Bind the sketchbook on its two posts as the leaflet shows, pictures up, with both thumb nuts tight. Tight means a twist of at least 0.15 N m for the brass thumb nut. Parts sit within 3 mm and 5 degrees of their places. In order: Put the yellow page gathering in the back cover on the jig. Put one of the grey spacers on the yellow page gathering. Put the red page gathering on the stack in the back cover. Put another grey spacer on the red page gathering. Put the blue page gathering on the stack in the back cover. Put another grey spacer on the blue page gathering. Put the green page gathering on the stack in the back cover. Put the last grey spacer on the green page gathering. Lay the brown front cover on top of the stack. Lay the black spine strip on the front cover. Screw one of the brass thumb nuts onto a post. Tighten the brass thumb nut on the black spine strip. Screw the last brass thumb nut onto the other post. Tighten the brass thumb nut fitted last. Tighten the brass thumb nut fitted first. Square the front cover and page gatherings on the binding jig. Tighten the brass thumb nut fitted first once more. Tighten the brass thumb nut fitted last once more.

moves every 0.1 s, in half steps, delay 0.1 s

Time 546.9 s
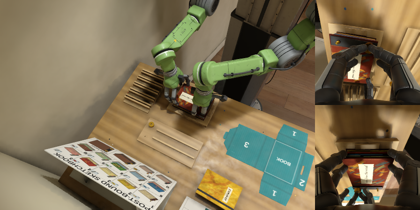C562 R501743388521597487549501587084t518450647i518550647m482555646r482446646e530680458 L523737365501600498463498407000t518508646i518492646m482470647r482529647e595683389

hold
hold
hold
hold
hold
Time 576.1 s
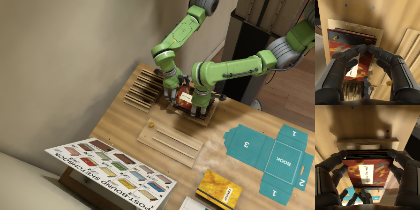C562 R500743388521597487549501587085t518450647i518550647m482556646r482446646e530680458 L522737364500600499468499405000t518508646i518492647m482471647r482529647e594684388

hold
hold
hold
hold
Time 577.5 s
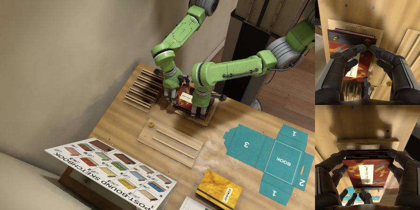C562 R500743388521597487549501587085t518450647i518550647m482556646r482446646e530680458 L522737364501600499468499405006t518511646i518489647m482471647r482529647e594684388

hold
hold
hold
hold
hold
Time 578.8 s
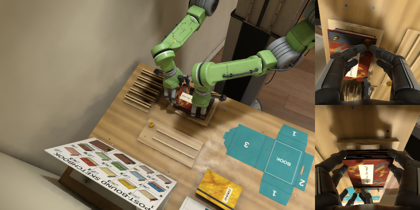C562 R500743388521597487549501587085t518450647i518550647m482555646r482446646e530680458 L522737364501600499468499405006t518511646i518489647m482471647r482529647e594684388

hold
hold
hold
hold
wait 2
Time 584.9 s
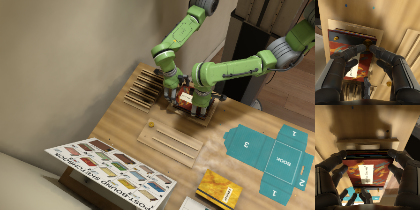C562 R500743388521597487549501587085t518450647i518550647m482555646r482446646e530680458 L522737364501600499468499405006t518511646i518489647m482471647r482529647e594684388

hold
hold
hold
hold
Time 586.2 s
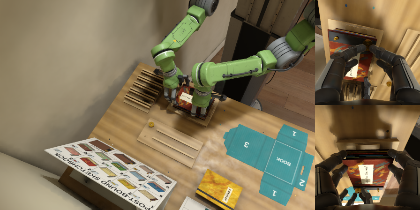C562 R500743388521597487549501587085t518450647i518550647m482555646r482446646e530680458 L522737364501600499468499405006t518511646i518489647m482471647r482529647e594684388

hold
hold
hold
hold
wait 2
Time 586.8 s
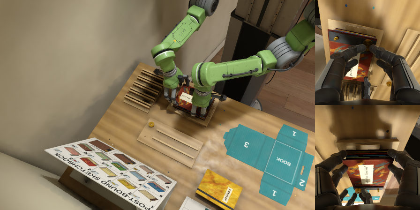C562 R500743388521597487549501587085t518450647i518550647m482555646r482446646e530680458 L522737364501600499468499405006t518511646i518489647m482471647r482529647e594684388

hold
hold
hold
hold
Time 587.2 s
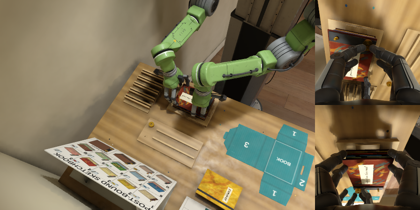C562 R500743388521597487549501587085t518450647i518550647m482555646r482446646e530680458 L522737364501600499468499405006t518511646i518489647m482471647r482529647e594684388

hold
hold
hold
hold
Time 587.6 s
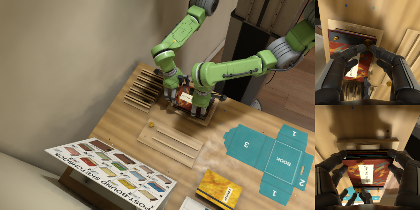C562 R500743388521597487549501587085t518450647i518550647m482555646r482446646e530680458 L522737364501600499468499405006t518511646i518489647m482471647r482529647e594684388

hold
hold
hold
hold
hold
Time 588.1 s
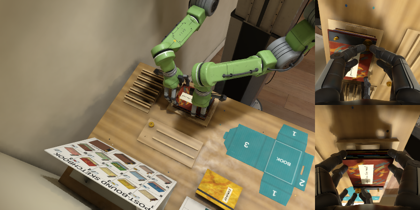C562 R500743388521597487549501587085t518450647i518550647m482555646r482446646e530680458 L522737364501600499468499405006t518511646i518489647m482471647r482529647e594684388

hold
hold
hold
hold
hold
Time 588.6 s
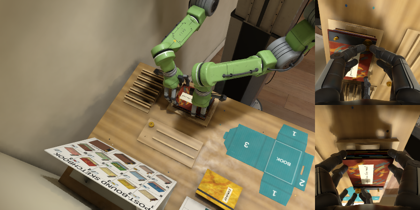C562 R500743388521597487549501587085t518450647i518550647m482555646r482446646e530680458 L522737364501600499468499405006t518511646i518489647m482471647r482529647e594684388

hold
hold
hold
hold
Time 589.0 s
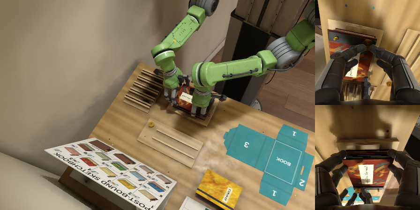C562 R500743388521597487549501587085t518450647i518550647m482555646r482446646e530680458 L522737364501600499468499405006t518511646i518489647m482471647r482529647e594684388

hold
hold
hold
hold
hold
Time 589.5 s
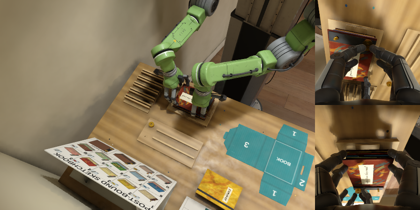C562 R500743388521597487549501587085t518450647i518550647m482556646r482446646e530680458 L522737364501600499468499405006t518511646i518489647m482471647r482529647e594684388

Lt500502500i500498500
hold
hold
hold
hold
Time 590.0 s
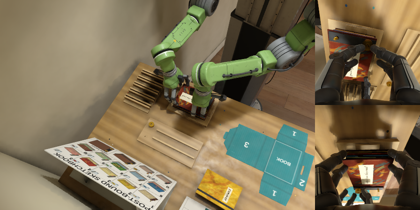C562 R500743388521597487549501587085t518450647i518550647m482555646r482446646e530680458 L522737364501600499468499405009t518513646i518487647m482471647r482529647e594684388

hold
hold
hold
hold
hold
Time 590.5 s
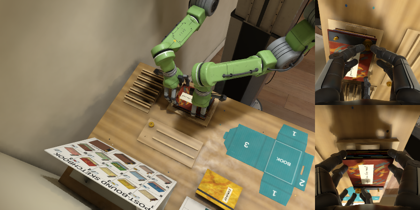C562 R500743388521597487549501587085t518450647i518550647m482556646r482446646e530680458 L522737364501600499468499405010t518513646i518487647m482471647r482529647e594684388

L501500502
L503502501
L503504503
L505506502
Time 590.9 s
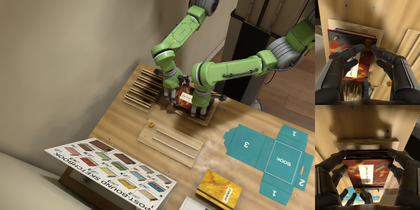C562 R500743388521597487549501587085t518450647i518550647m482556646r482446646e530680458 L522737364500600499468499405009t518513646i518487646m482471647r482529647e594684388

L505510502
hold
L502506499
hold
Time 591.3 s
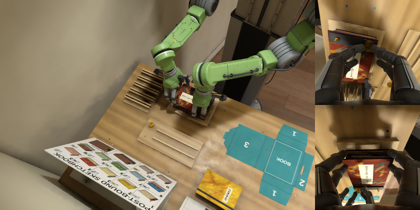C562 R500743388521597487549501587085t518450647i518550647m482555646r482446646e530680458 L522738365500600499468499405011t518513646i518486647m482471647r482529647e594684388

hold
hold
hold
hold
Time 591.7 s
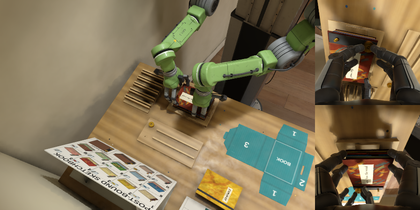C562 R500743388521597487549501587085t518450647i518550647m482555646r482446646e530680458 L522738364501600499468499405011t518513646i518486647m482471647r482529647e594684388

hold
hold
hold
hold
hold
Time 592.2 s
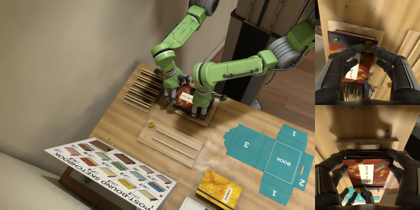C562 R500743388521597487549501587085t518450647i518550647m482556646r482446646e530680458 L522738364501600499468499405011t518513646i518486647m482471647r482529647e594684388

hold
hold
hold
hold
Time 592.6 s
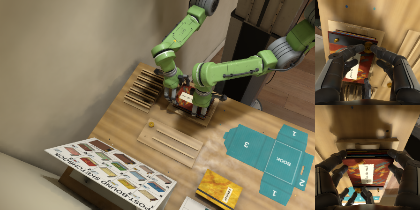C562 R500743388521597487549501587085t518450647i518550647m482556646r482446646e530680458 L522738364501600499468499405011t518513646i518486647m482471647r482529647e594684388

hold
hold
hold
hold
hold
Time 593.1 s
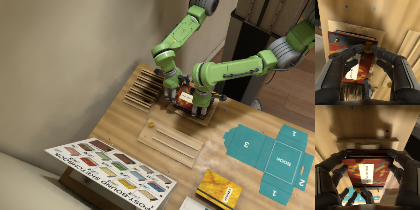C562 R500743388521597487549501587085t518450647i518550647m482556646r482446646e530680458 L522738364501600499468499405011t518513646i518486647m482471647r482529647e594684388

hold
hold
hold
hold
hold
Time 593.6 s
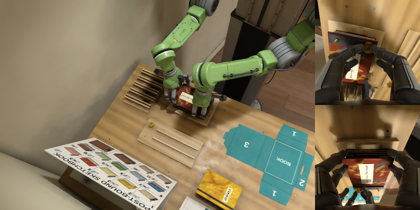C562 R500743388521597487549501587085t518450647i518550647m482556646r482446646e530680458 L523738364501600499468499405011t518513646i518486647m482471647r482529647e594684388

hold
hold
hold
hold
hold
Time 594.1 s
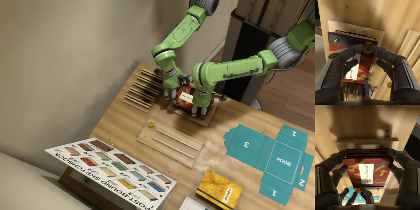C562 R500743388521597487549501587085t518450647i518550647m482556646r482446646e530680458 L523738364501600499468499405011t518513646i518486647m482471647r482529647e594684388

hold
hold
hold
Lt500497501i500506500
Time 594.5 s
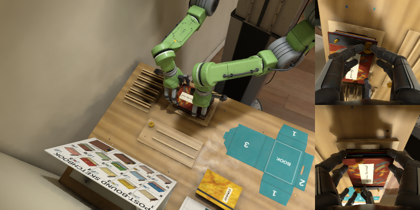C562 R500743388521597487549501587085t518450647i518550647m482556646r482446646e530680458 L523738364501600499468499405011t518513646i518486647m482471647r482529647e594684388

hold
hold
Lt500497500i500505500
Lt500496499i500505499
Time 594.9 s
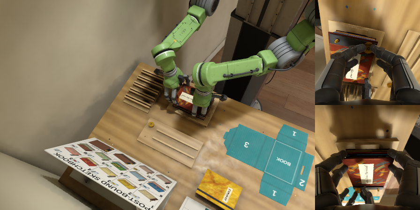C562 R500743388521597487549501587085t518450647i518550647m482556646r482446646e530680458 L523738364501600499468499405007t518512647i518489647m482471647r482529647e594684388

hold
hold
hold
hold
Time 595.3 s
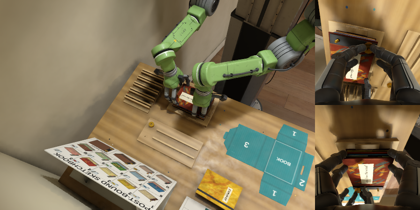C562 R500743388521597487549501587085t518450647i518550647m482555646r482446646e530680458 L523738364501600499468499405006t518512647i518490647m482471647r482529647e594684388

hold
hold
hold
hold
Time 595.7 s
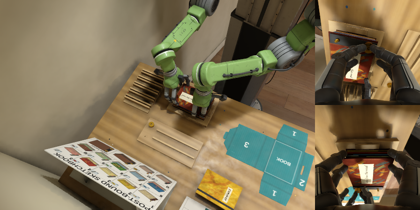C562 R500743388521597487549501587085t518450647i518550647m482555646r482446646e530680458 L522738364501600499468499405005t518511647i518490647m482471647r482529647e594684388

hold
hold
hold
hold
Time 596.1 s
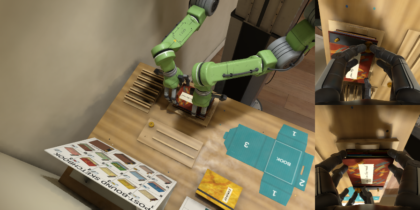C562 R500743388521597487549501587085t518450647i518550647m482556646r482446646e530680458 L522738365501600499468499405005t518511647i518490647m482471647r482529647e594684388

hold
hold
hold
hold
hold
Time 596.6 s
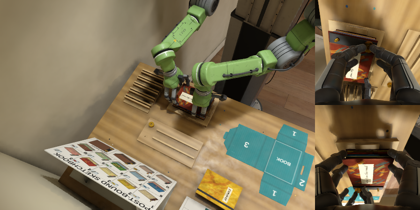C562 R500743388521597487549501587085t518450647i518550647m482556646r482446646e530680458 L522738365501600499468499405005t518511647i518490647m482471647r482529647e594684388

hold
hold
hold
hold
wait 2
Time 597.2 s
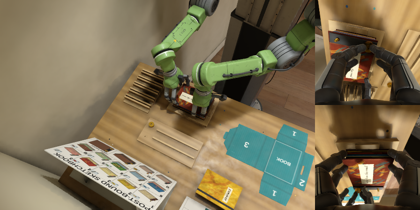C562 R500743388521597487549501587085t518450647i518550647m482556646r482446646e530680458 L522738365501600499468499405006t518511647i518490647m482471647r482529647e594684388

hold
hold
hold
hold
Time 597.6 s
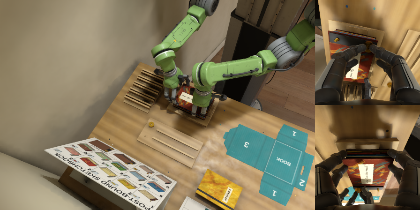C562 R500743388521597487549501587085t518450647i518550647m482555646r482446646e530680458 L522738365501600499468499405005t518511647i518490647m482471647r482529647e594684388

hold
hold
hold
hold
hold
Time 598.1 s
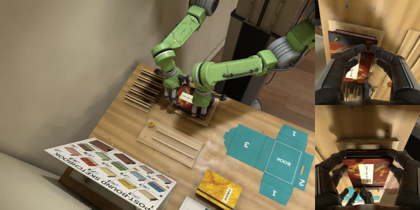C562 R500743388521597487549501587085t518450647i518550647m482556646r482446646e530680458 L522738365501600499468499405006t518511647i518490647m482471647r482529647e594684388

hold
hold
hold
hold
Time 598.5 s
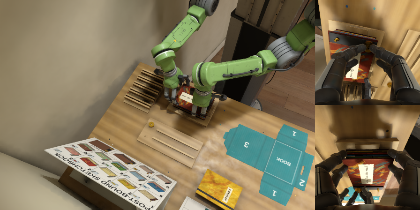C562 R500743388521597487549501587085t518450647i518550647m482555646r482446646e530680458 L522738365501600499468499405006t518511647i518490647m482471647r482529647e594684388

Lt500503500i500499500
Li500498500
Lt500503500i500497500
Lt500501500i500498500
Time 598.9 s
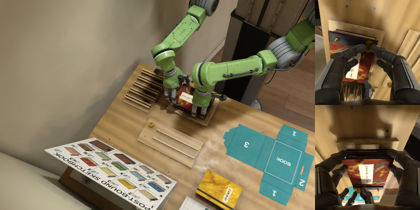C562 R500743388521597487549501587085t518450647i518550647m482555646r482446646e530680458 L522738365501600499468499405010t518514647i518488647m482471647r482529647e594684388

hold
Lt500499500i500501500
hold
hold
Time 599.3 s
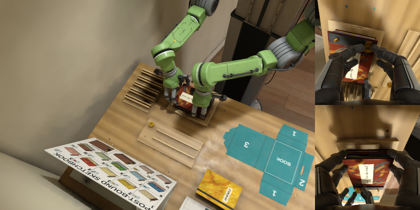C562 R500743388521597487549501587085t518450647i518550647m482556646r482446646e530680458 L522738364501600499468499405012t518514646i518486647m482471647r482529647e594684388

hold
hold
hold
hold
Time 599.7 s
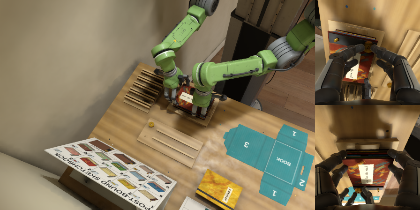C562 R500743388521597487549501587085t518450647i518550647m482556646r482446646e530680458 L522738365501600499468499405011t518514646i518486647m482471647r482529647e594684388

hold
hold
hold
hold
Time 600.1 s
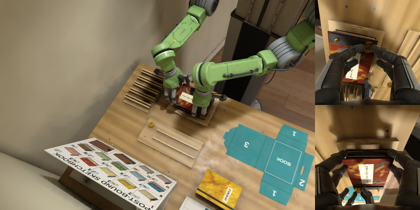C562 R500743388521597487549501587085t518450647i518550647m482556646r482446646e530680458 L522738364501600499468499405011t518513646i518486647m482471647r482529647e594684388

hold
hold
hold
hold
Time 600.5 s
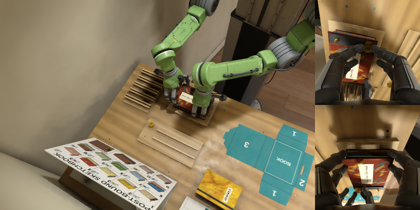C562 R500743388521597487549501587085t518450647i518550647m482555646r482446646e530680458 L522738365501600499468499405011t518514646i518486647m482471647r482529647e594684388

hold
hold
hold
hold
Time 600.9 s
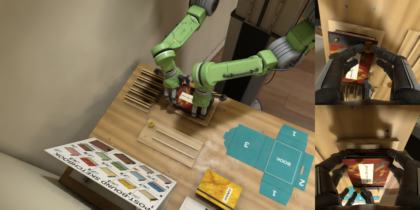C562 R500743388521597487549501587085t518450647i518550647m482555646r482446646e530680458 L522738365501600499468499405011t518514646i518486647m482471647r482529647e594684388

hold
hold
hold
hold
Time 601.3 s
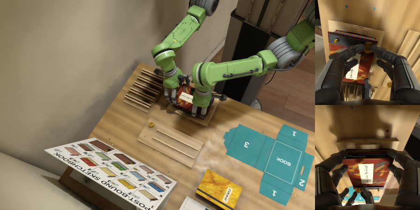C562 R500743388521597487549501587085t518450647i518550647m482555646r482446646e530680458 L522738365501600499468499405011t518514646i518486647m482471647r482529647e594684388

hold
hold
hold
hold
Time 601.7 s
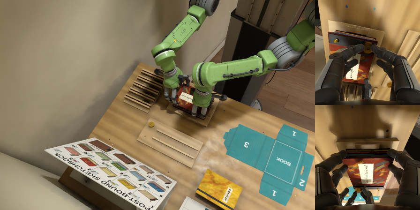C562 R500743388521597487549501587085t518450647i518550647m482555646r482446646e530680458 L523738364501600499468499405011t518514646i518486647m482471647r482529647e594684388

hold
hold
hold
hold
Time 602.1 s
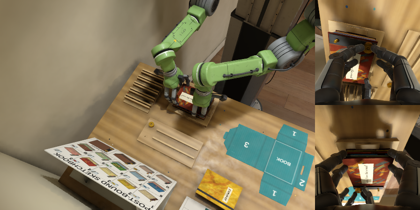C562 R500743388521597487549501587085t518450647i518550647m482555646r482446646e530680458 L523738364501600499468499405011t518514646i518486647m482471647r482529647e594684388

hold
Lt500499500
L498506501
L498510501501504502500
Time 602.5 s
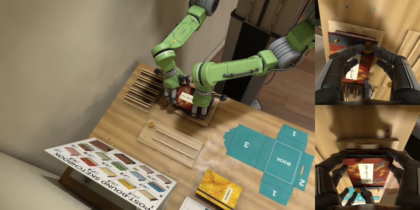C562 R500743388521597487549501587085t518450647i518550647m482555646r482446646e530680458 L523738364501600499468499405011t518513646i518486647m482471647r482529647e594684388

L498514501501510502500
L501516502501514502500t500500501
Rr500505501 L501516502502518499500
L503516501502524499500i500502499
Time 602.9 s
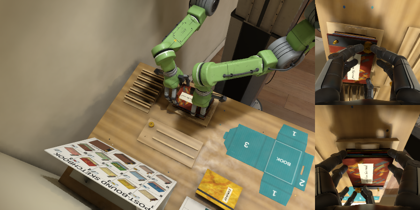C562 R501743388521597487549501587085t518450647i518550647m482555646r482445646e530680458 L522738365500600498462498408012t518513646i518485647m482471647r482529647e594684388

L503516501502528499500t500500501
L505514502503528501500
L505514502503526501500t500499500i500504500
L507512501501522502500
